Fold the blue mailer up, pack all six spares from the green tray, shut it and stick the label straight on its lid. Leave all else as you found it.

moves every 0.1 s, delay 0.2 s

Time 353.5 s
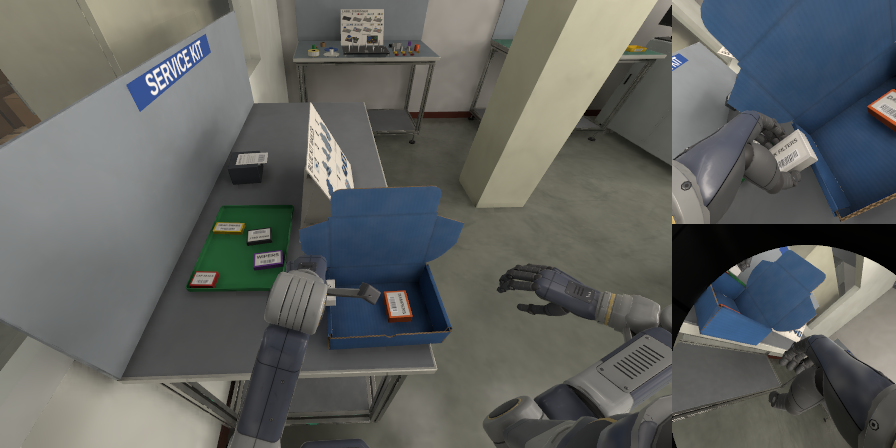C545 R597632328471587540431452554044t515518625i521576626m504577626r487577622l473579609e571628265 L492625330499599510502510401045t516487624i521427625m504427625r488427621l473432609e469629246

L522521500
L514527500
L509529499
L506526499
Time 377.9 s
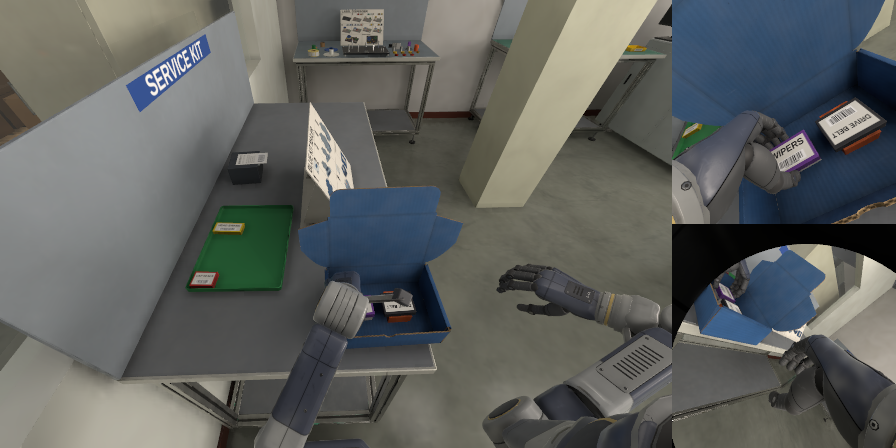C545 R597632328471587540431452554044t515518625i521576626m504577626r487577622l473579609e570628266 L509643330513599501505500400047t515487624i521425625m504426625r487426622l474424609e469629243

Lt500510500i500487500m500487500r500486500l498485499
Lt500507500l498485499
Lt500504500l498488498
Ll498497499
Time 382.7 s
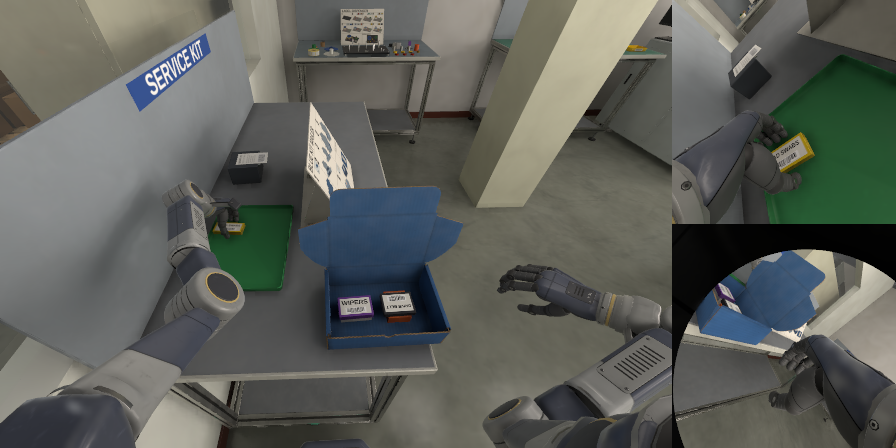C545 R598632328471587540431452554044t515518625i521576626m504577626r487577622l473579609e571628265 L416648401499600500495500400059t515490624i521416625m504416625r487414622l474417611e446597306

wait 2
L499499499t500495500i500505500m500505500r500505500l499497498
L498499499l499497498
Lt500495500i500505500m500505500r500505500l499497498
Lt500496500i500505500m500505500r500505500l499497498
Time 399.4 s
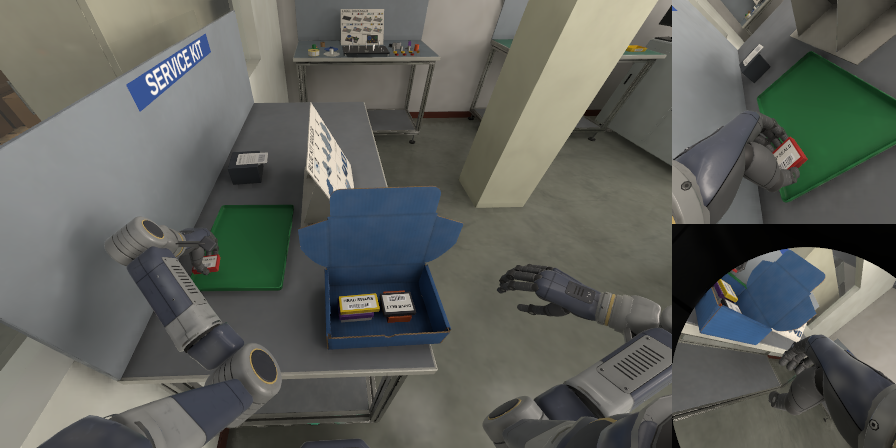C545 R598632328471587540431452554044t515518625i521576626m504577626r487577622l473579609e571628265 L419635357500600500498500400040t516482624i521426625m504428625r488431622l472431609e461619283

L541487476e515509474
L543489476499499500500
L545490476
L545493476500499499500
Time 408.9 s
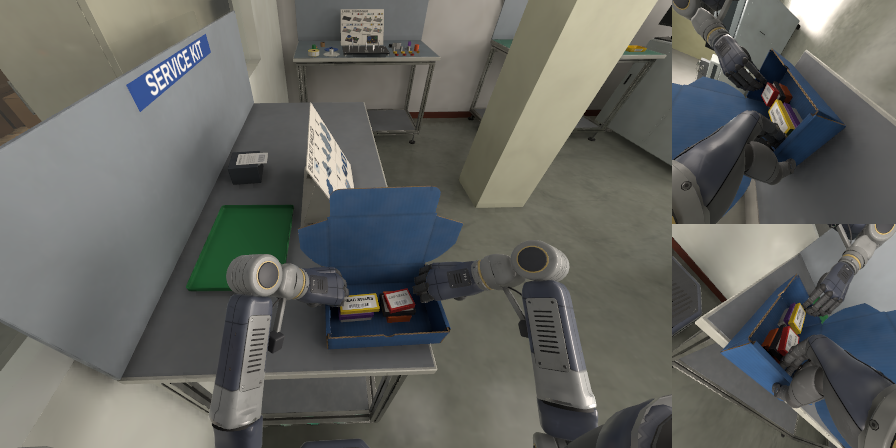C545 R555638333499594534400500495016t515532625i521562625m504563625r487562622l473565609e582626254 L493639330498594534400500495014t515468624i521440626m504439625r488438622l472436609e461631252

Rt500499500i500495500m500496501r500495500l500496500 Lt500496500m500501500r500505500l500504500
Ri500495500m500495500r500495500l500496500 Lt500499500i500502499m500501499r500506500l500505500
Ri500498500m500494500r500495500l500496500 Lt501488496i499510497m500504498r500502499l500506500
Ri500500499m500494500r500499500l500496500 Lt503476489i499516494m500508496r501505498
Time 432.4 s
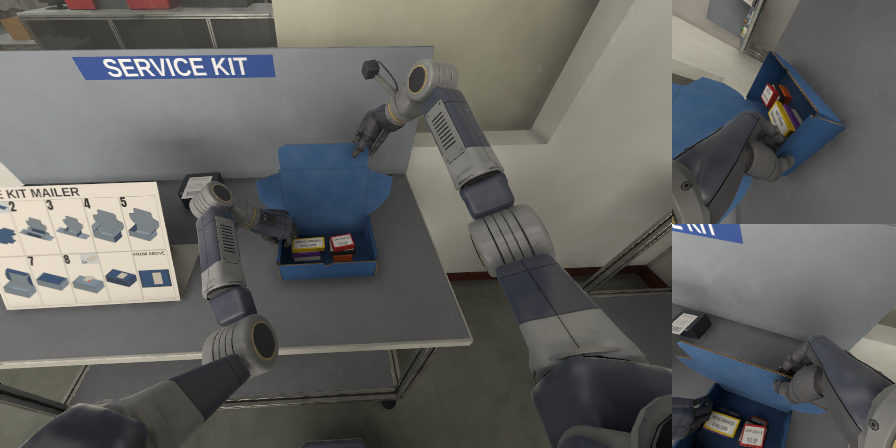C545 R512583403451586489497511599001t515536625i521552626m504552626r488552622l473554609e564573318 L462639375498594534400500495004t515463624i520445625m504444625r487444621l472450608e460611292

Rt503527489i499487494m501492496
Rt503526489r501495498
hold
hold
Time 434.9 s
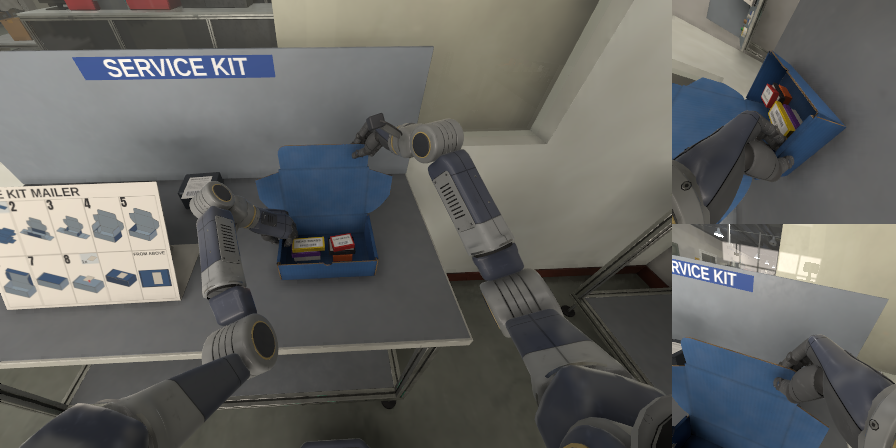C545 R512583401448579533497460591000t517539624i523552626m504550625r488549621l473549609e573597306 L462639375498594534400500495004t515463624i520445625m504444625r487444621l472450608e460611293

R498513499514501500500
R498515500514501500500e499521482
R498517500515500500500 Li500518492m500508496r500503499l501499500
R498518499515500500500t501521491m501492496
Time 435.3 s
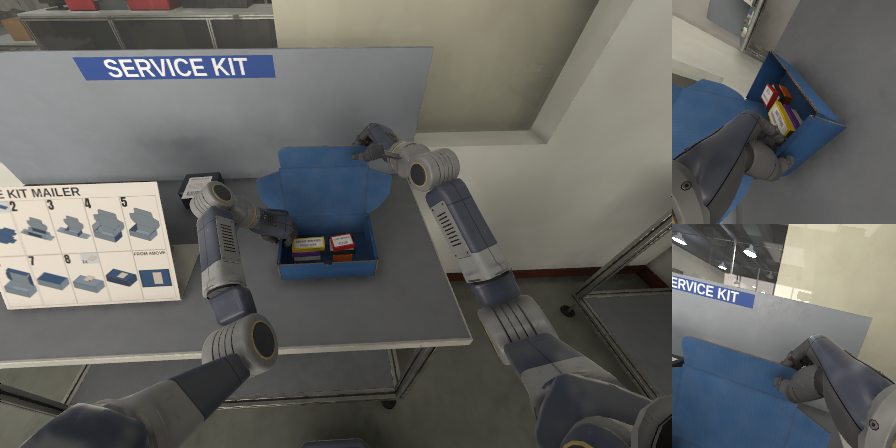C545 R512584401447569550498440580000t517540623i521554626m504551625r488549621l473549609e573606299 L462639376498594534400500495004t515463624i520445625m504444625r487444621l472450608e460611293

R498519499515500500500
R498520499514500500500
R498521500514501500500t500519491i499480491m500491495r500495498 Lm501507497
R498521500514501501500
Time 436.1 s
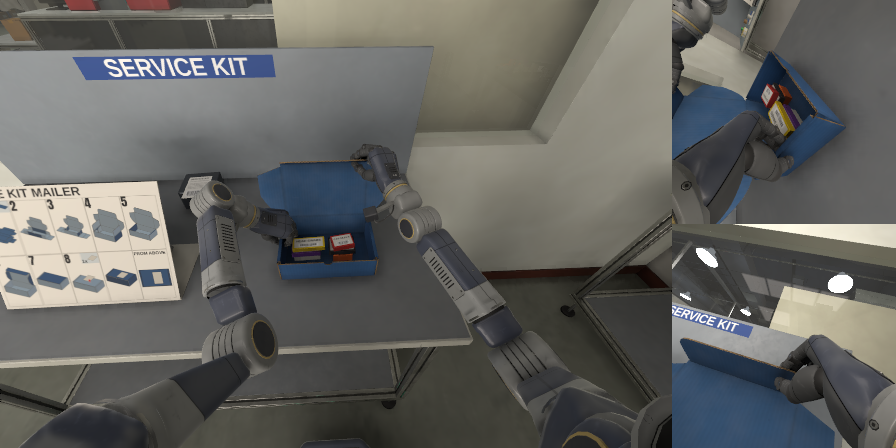C545 R511590401446535577500409541000t516540623i519552625m504552626r487552622l473549609e577615287 L462638376498594534400500495004t514463624i520445625m503444625r487444621l472449608e460611293

R499517501515500501500
R499516501513501500500t501521491i500484493r501493497
R499514502512501500500
R499513502510500500500
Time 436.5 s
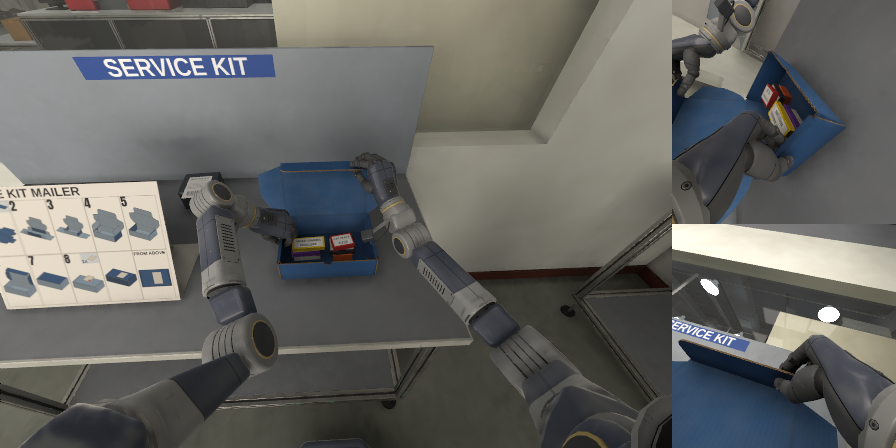C545 R511594401446514583501402517000t515539624i520551625m506552626r488552622l473549609e578614288 L462638376498594534400500495004t514463624i520445625m503444625r487444621l472449608e460611293

R499510502507500500500 Ll499500500
hold
R498506501500500499500
Lr501504498l502499501
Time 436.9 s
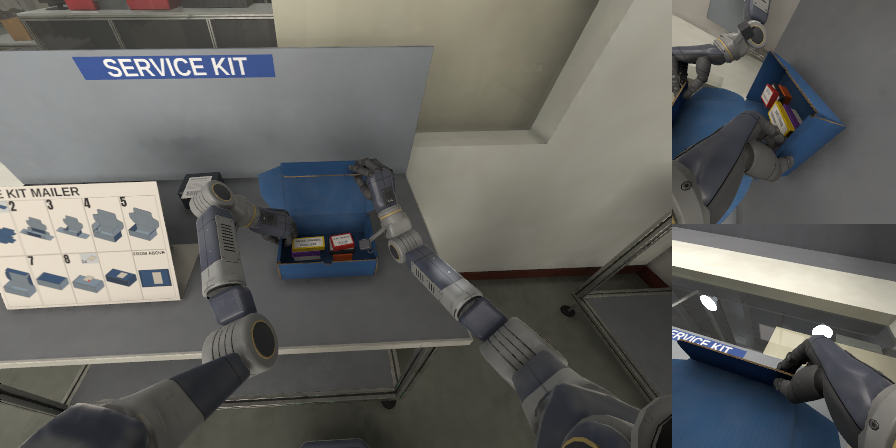C545 R512596401447501585502400502000t516539624i523551625m506552626r488552623l473549609e574613291 L462638376498594534400500495004t514463624i520445625m503444625r487444621l471449608e460611293

hold
hold
R499502499496500499500t500511496i498492497m499495498r500496498 Ll500501500
R499499497492500499500t501500500i500499500m500499500r500499500
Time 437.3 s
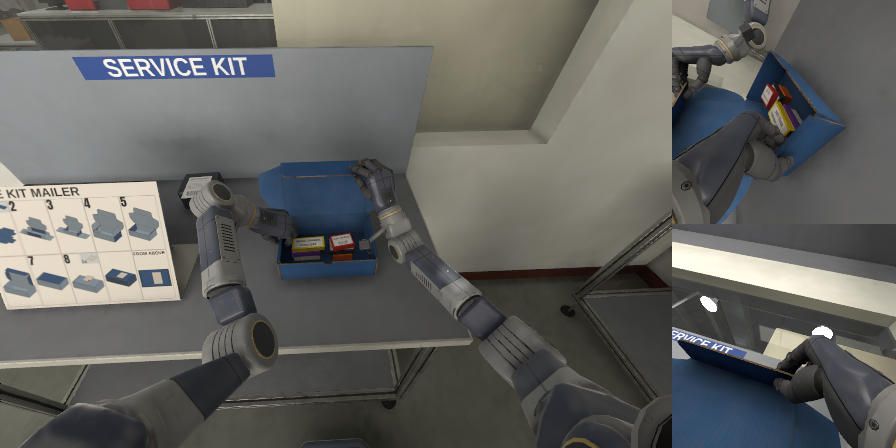C545 R511596401446501584502400502000t516539624i523551625m506552626r488552623l473549609e574613291 L462638376498594534400500495004t514463624i520445625m503444625r487444621l473448609e460611293

R500497495489500499500t500499500i500502500m500502500r500502500l500502500
R500496494488501499500i500500499m501500500r501500500l500501500 Lt502478491i500514495m501505498r500502499
R501494494486501499500t500499499i500501499m500501499r500501499l500502500 L499500499t501492497i500505498m500502499r500501500
R503494494485500499500t500500499i500499500l500501500 Lt500501500i500499500m500499500r500499500l500499500
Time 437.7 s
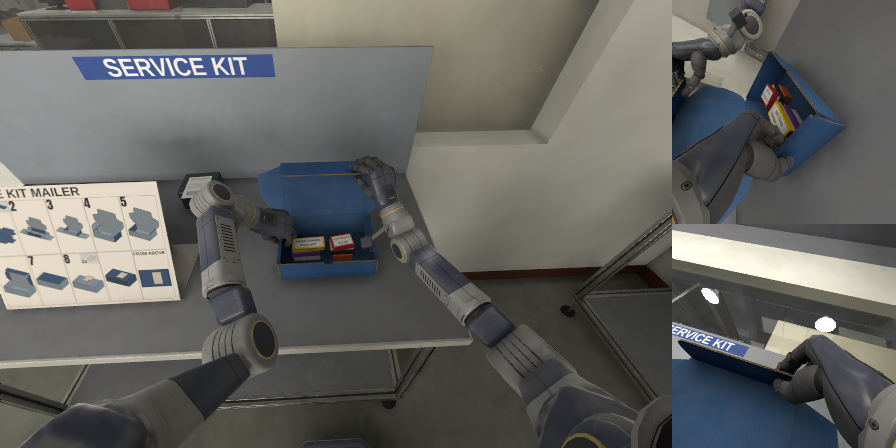C545 R512594400446510584501401513001t516537624i523553626m505554626r487554623l473550609e577614288 L462638375498594534400500495004t514463624i520445625m503444625r487444621l472449609e460611293

R504493493485500499500t500491500i501513500m500510500r500510499l499514501 Lt500502500i499498500m500498500r500498500l500498500
R505493493485500499500t499484501i499518499m500518500r501524500l500521500 L499499498t500503500i499497500m500497500r500497500l499497500
R506491494486500499500t499487501i499519498m499518499r501519499l500519500 L499493496t500504500i500496500m500496500r500496500l499495500
R508490494486500500500t499500500i497503499m499503499r500502499l500505499 L499485494t500506500i500492499m500492500r500493500l500488500
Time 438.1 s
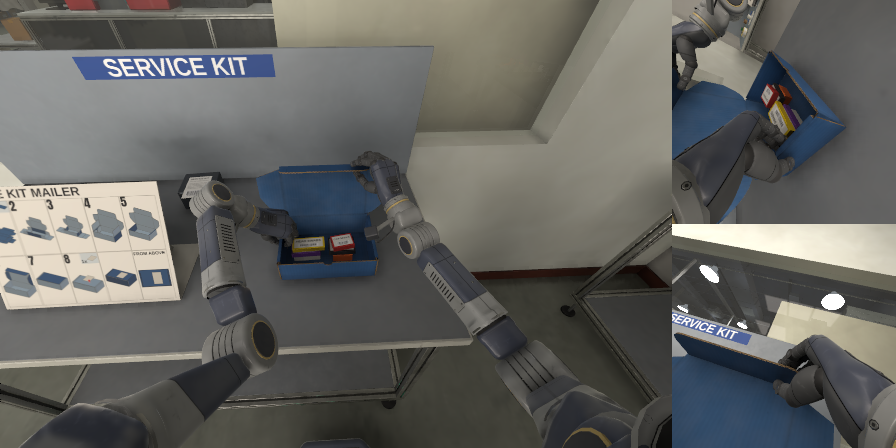C545 R513592397447529580500406534012t516533624i524560626m506560626r488560622l472558610e579617282 L462638375498594534400500495009t515466624i520442626m503442625r487442621l472448609e460611293

R509491494486500501500t500497500i498503500m499503499r499500499l500506500 L499478493500499499500i501494500m500494500l500489500
R511491494487501502500t500496500i499502501m499502500l500505500 L499475492498498498500t500502500l500491500
R514493495488501504500l500506500 L498476493496496497500t500502500i501498500m500499500r500498500l501494500
R517495496488500505500t500496500i500503500m500503500r500503500l500503500 L497478494494493495500i500498500m501498500r500497500l501495500
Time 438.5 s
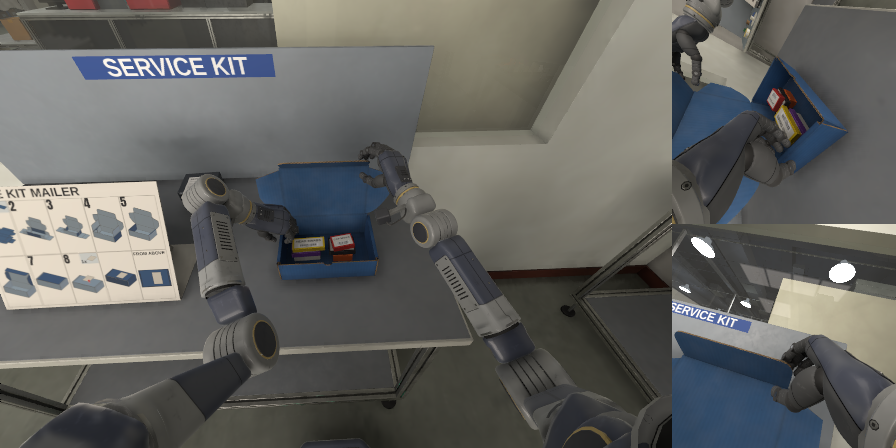C545 R517589394447545572501415553031t515524624i521571625m504571625r488571621l473572610e579618280 L461632373499594533400501494022t514471624i520435625m503435625r487435621l472436609e461610293

R519496497488500506500 L496482496492490493500
R518497497488501507500t500498500i500502500m500502500r500502500l500502500 L495486498491488492500t500502501i500498500m500498500r500497500l500497500
R515498496488501507500 L493488498490487492500
R512499496488501507500t500498500m500501500r500502500l500502500 L493488499490487492500t501502500i500498500m500498500r500498500l500498500
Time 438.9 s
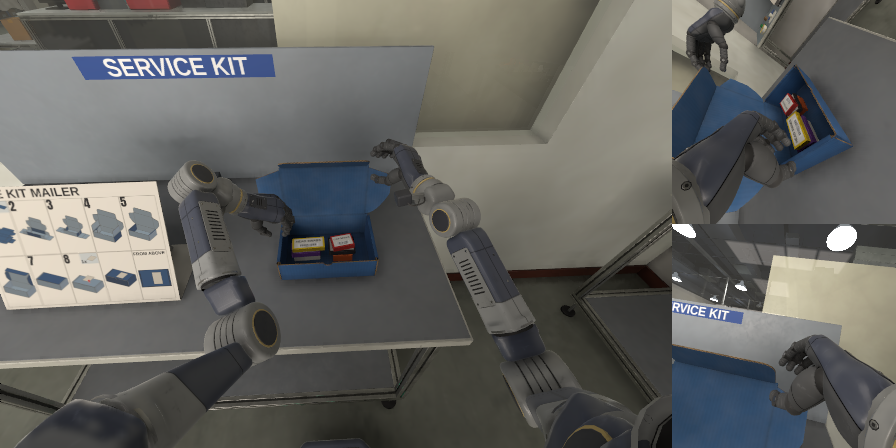C545 R524587392443553563509427568040t515519624i521575625m504575625r487575621l473577610e580618280 L460623371503597523402508482025t515473624i521433626m504433625r487432621l472431609e461607296

R509500496488501508500r500501500 L493489499490488492500
R507500496488501508500t500498500i500501500m500502500r500501500 L494489498490488492500t500502500i500498500m500498500r500498500l500498500
R504500496488501507500r500501500 L494489499490487491500t500502500e502490507
R502500495489501507500t500498500i500502500r500502500l500501500 L494489499490487491500t500503500i500498500m500498500r500498500l500498500
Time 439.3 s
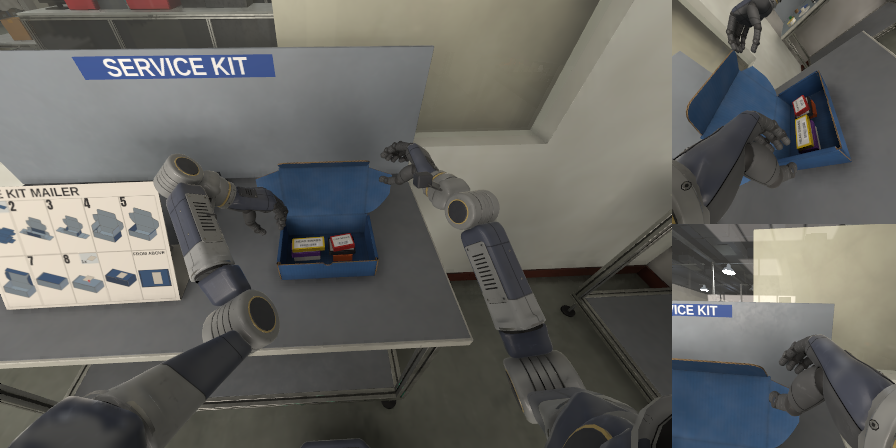C545 R529588391437556554518443580043t515518624i521576625m504576625r487577621l473579610e581617280 L458618370512599509409515461029t515475624i521431626m504431625r487430621l472428609e461603299

R500501495489501507500 L494489499490488492500t500502500
R501501495488501507500m500501500l500502500 L493489499491487492500t500502500i500498500m500498500r500498500l500498500
R501501496488501507500i500501500 L494489499491487492500
R501501496488501508500t500499500i500502500m500502500r500501500l500502500 L495490499490487492500t500502500i500498500m500498500l500498500
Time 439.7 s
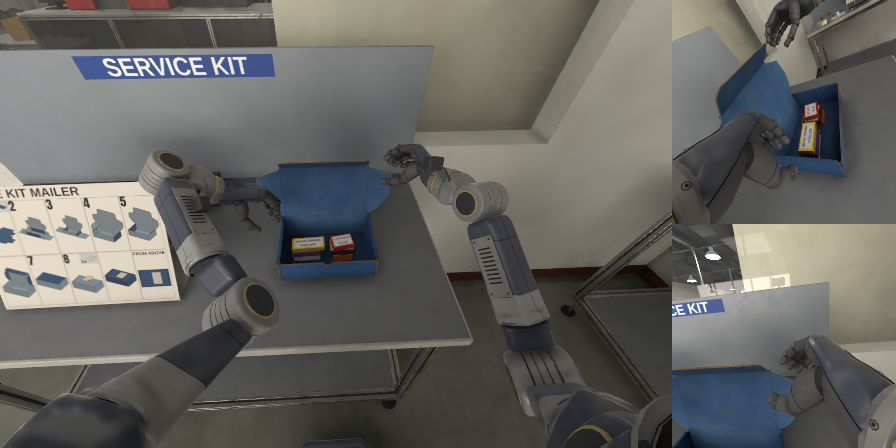C545 R530588389431557545524460589047t515516624i521578625m504577625r487578621l473580610e580616282 L456613370524597498421519442034t515478624i521429626m504429626r487428621l472426609e461599302

R501501495488501508500 L495491500490488492500
R501501495488501507500t500498500r500502500 L496493500490488492500t500502500i500498500m500498500r500498500l500498500
R502501495489501507500 L497493501490487492500
R502502495489501507500i500501500m500501500l500501500 L497493501490487491500t500502500i500498500m500498500r500498500l500498500
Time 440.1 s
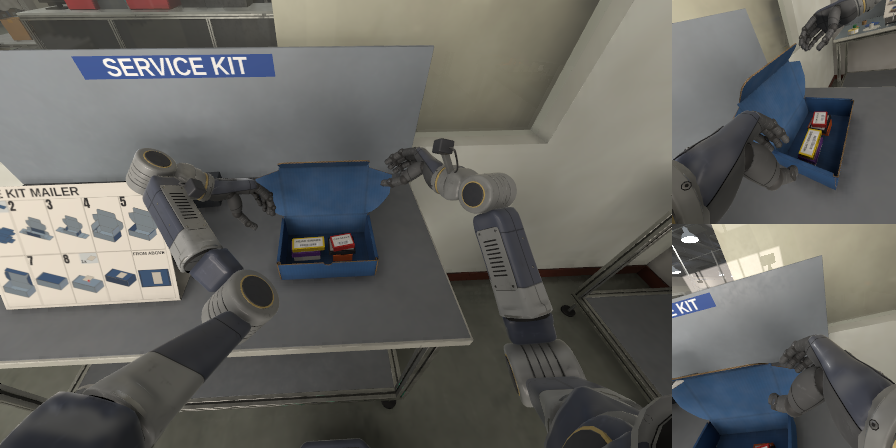C545 R530589387425556535530481594049t515515624i521579625m504579625r487579621l473582610e581614284 L454609370538592489436517425038t515479624i521427626m504427626r487427621l472424609e461596304

R501502494488501508500 L497493501490487491500
R501501494488501508500t500498500i500502500m500502500r500501500l500502500 L497494501490487492500t500502500i500498500m500498500r500498500l500498500
R501502495488500507500 L497494501491488492500
R502502495488500507500r500502500 L496494501491488492500t500502500i500498500m500498500r500498500l500498500
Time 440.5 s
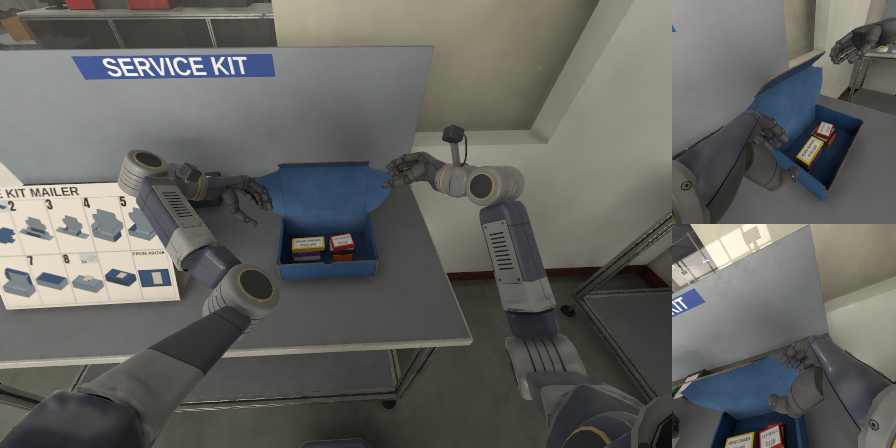C545 R531590384419552527532502595051t515514624i521580625m504580625r487581621l473583610e581613286 L454606370552584484455511411042t515481624i521425626m504425626r487424621l472422609e461594305

R502502495488501508500 L496494500490487492500i500499500e504493503
R502502494489501507500t501499500i500501500m500501500r500502500l500501500 L497494500490487492500t500502500i500498500m500498500r500498500l500498500e505492502
R502502494489501507500 L498494501490488492500i500499500
R503501495488501508500t500498500i500502500m500502500l500501500 L498494501490488492500t500502500i500498500m500498500r501498500l500498500
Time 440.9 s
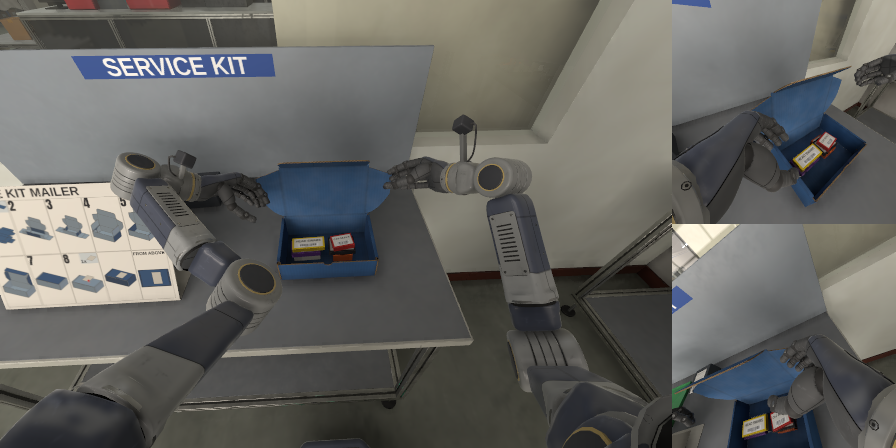C545 R532591382413546519532523592054t514512624i521581625m504582625r487582621l473584610e582611288 L453603371565574484474502403045t515483624i521423626m504423626r487422621l472420609e463592306

R502502495488501508500 L497494500490487492500
R501502495488501507500t500498500r500501500l500501500 L497494500490487491500t501502500i500498500r500498500l500498500
R501502495489500506500 L497495500490487491500
R501502495491500506500i500501500m500501500r500501500e504496503 L497495500490488492500t500502500i500498500m500498500r500498500
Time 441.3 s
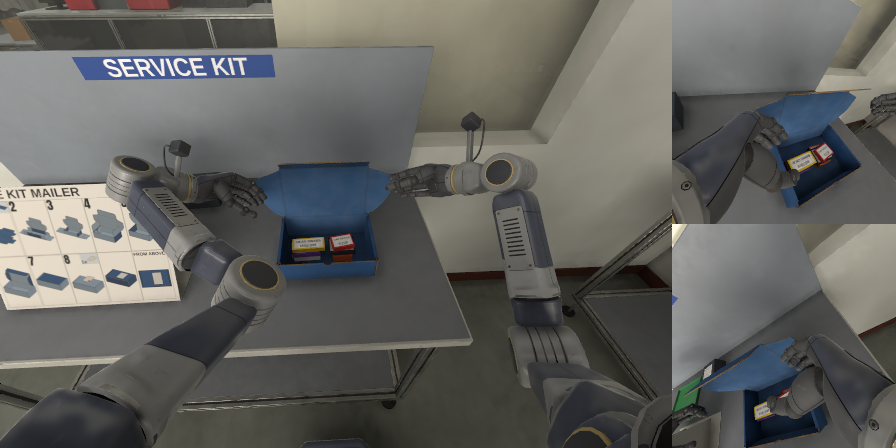C545 R533592380408538512529542586058t515510624i521583625m504583625r487583621l473586610e582610289 L452600372577562487493489401049t514485624i521421626m504421626r488420621l472418609e465590306

R501502496493501505500 L498494500491488492500t500502500
R501501496494501503500 L498493499491487492500t500502500i500498500m500498500r500498500l500498500
R500499497497500502500 L498493499490487492500t500502500
L497495499490488492500t500502500i500498500m500498500r500498500l501498500
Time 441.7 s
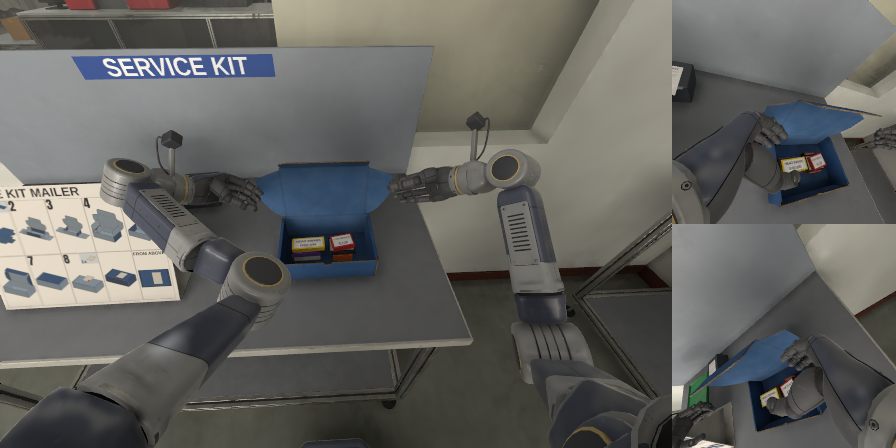C545 R533593379406532509526556579059t515510624i521584625m504584625r487584621l473586610e583609290 L451597373586550494509474404053t515487624i521419626m504419626r488418621l472417609e467588306

L498495499490488492500
L498494499490487492500t500502500m500498500l500499500
L498494499491488492500i500499500l500499500
L498495499492490493500i500499500r500499500l500499500e506491501
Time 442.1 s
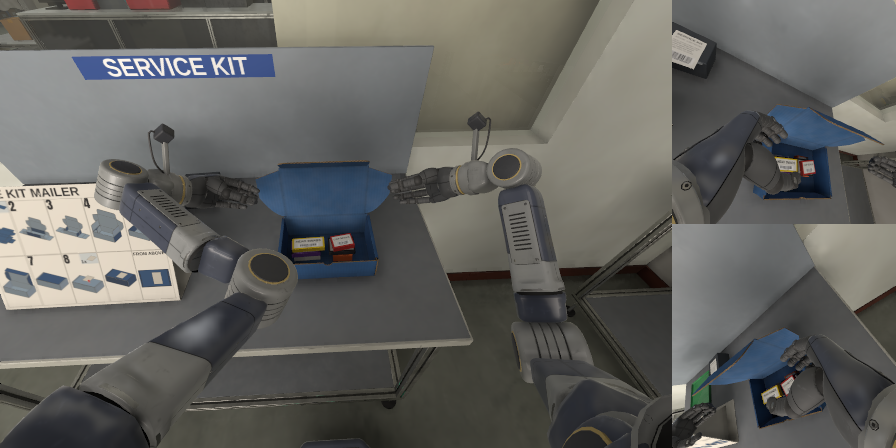C545 R533592378405531508525557578060t515510624i522584625m504584625r487584621l473586610e583609290 L451595374592539505523457413057t515489624i521417626m504417626r488416621l473414609e470586306

L499497499494492494500t500501500
L499497499496494496500
L499499499497497498500
L499499499
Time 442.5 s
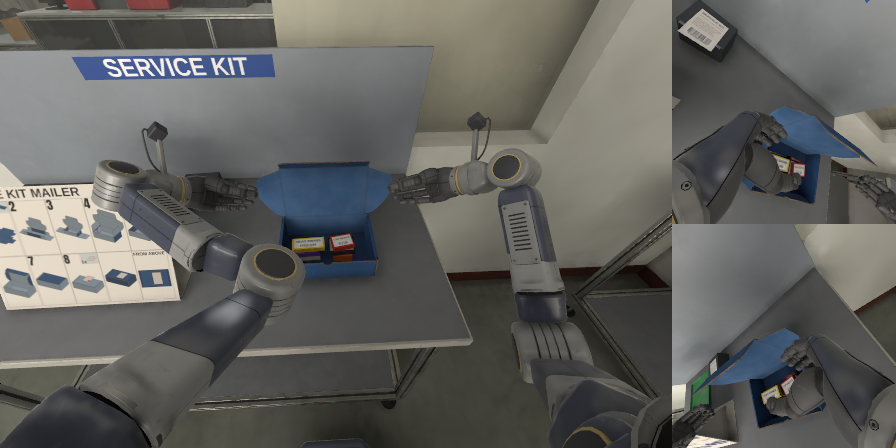C545 R533592378405531508525557578060t515510624i522584625m504584625r487584621l473586610e583609290 L450593374594531515530445422059t515490624i521416626m504416626r488416621l473413609e473583306

hold
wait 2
Rt516508501i500510499m500504501r500501500
Rt542529494i502528494m500522502r500512501l498504499
Rt553552478i504545483m500543495r498527498l495513495
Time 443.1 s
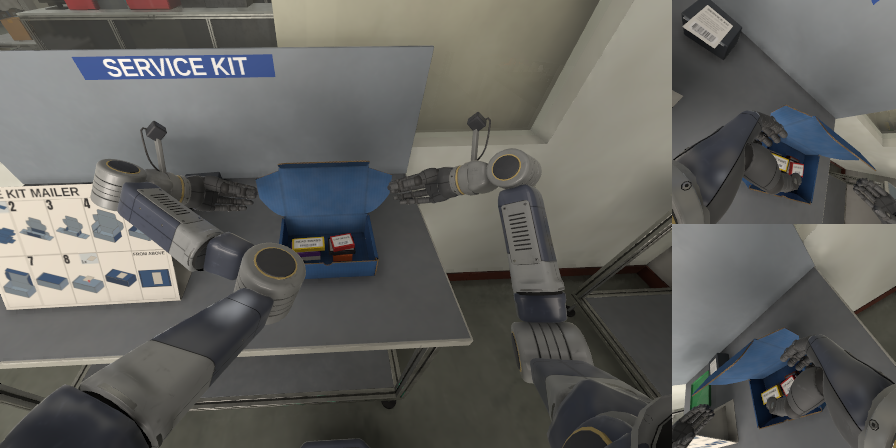C545 R533592378405531508525557578060t515510624i522584625m504584625r487584621l473586610e583609290 L450593374594530516531443424059t515491624i521416626m504416626r488416621l473413609e474583306

Rt537568461i505545475m500552485r497542488l491523488
Rt496570454i503526482m501539481r496545477l490527482
Rt483545469i501510491l492523481
Rt488519486i500506494m500510491l496513487
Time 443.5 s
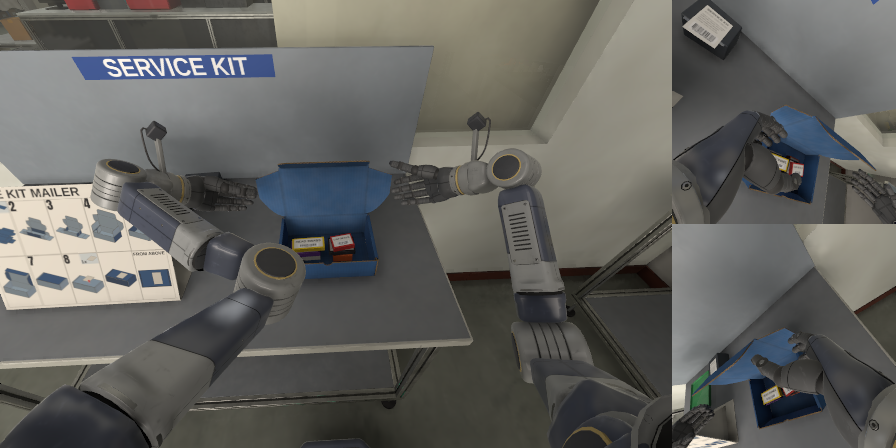C545 R533592378405531508525557578055t572559605i525629610m504627621r485613619l468600604e583609290 L450593374594530516531443424059t515491624i521416626m504416626r488416621l473413609e474583306

Rt494505498m500507494r499505495l499505494
Rm500505495l500502498 Li500499500
Rm500503497 Lt516494501i501490499m500495500r500499500
Rt498501500 Lt543470494i502472494m500484501r499488501l499497499
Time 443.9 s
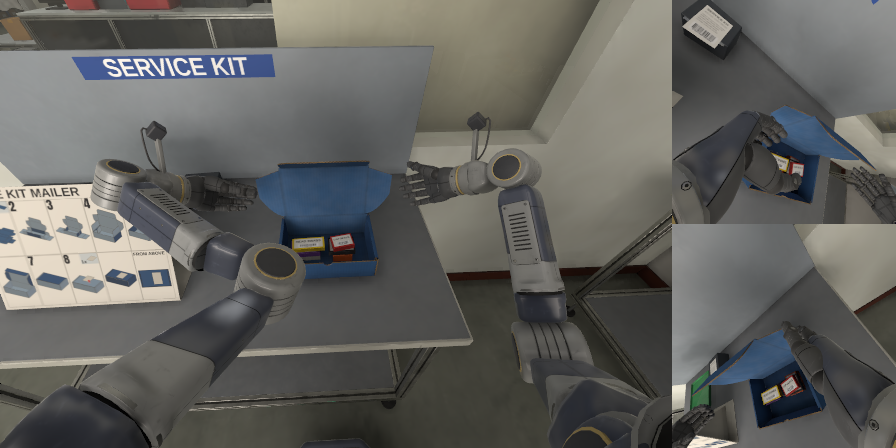C545 R533592378405531508525557578029t559603574i526643598m504650605r483643599l460622586e583609290 L450593374594530516531443424059t515491624i521416626m504416626r488416621l473413609e474583306

Rr500501500 Lt554446478i504453482m500459497r498473498l496490497
Lt536430460i504460480m501446484r497458488l491475487
Rt501500500 Lt501433455i503473481m501457481r496455477l489470479
Lt485457470i502487488
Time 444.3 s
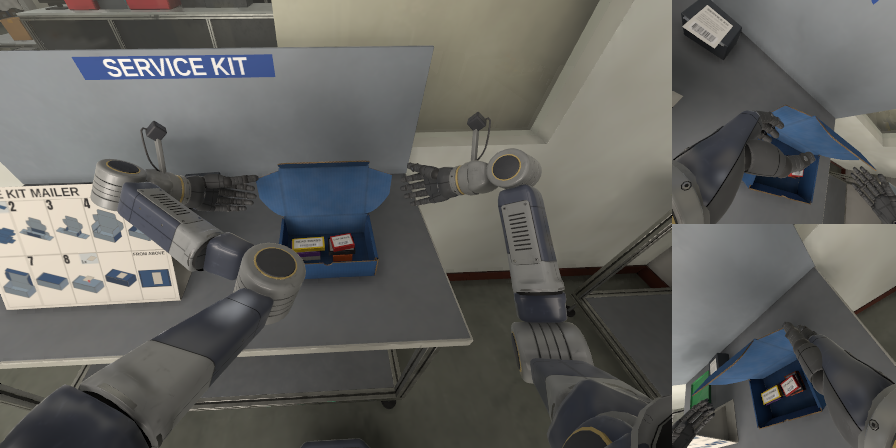C545 R533592378405531508525557578030t556604575i526643597m504653602r482645597l460623585e583609290 L450593374594530516531443424058t558464619i523387619m504396627r487402622l471409608e474583306

Lt488481486i501493493m500490491r498487489
Lt491494498i501496495m500492493r499495495l499495495
R500500500t498501500 L500500500t494498501m500494494
R499502507 L503501507t495498500
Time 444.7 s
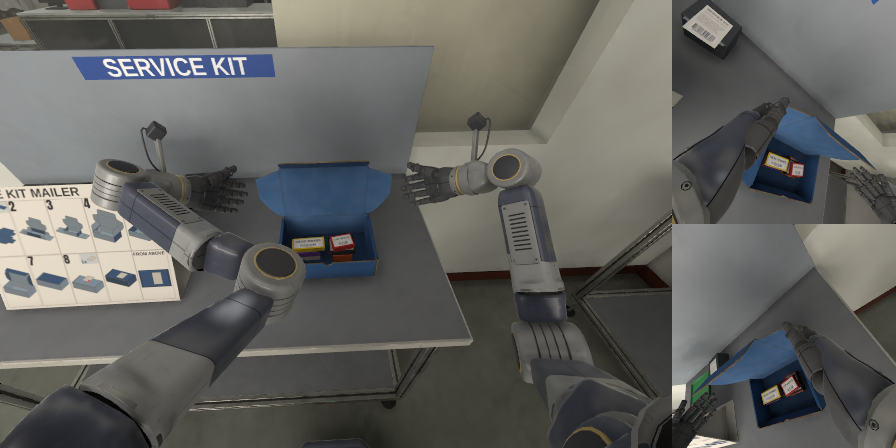C545 R533592378405531508525557578030t557603575i526643597m504653602r482645598l460623585e583609290 L450593374594530516531443424028t561399575i526359599m504353608r483358600l461380588e474583306

R498504514501499500500 L505502514500499500500m500498498
R496504520t501500500 L504503520m500497497l500500499
R494504523 L502504523
R492502522 L503503522m500498497l500500499
